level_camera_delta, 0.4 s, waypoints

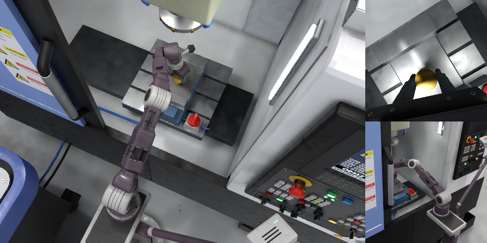R 37 1347 741, 12 98 13, 74 0 -67, 49. Camera 1447, 4 93 36, 100 -4 0

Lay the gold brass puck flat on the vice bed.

R499509500500500500490
